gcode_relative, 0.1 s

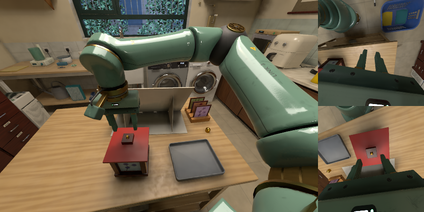R 441 -75 227, -1 -1 -100, 45 89 -1, 54. L 371 333 275, 1 -1 -100, 68 74 0, 24. Base. Head -31 38. Camera 176 -44 501, 68 -40 -62, -51 -86 0

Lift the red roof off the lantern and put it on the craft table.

T1 G91 G1 X0.3 Y-0.2 Z-1.8
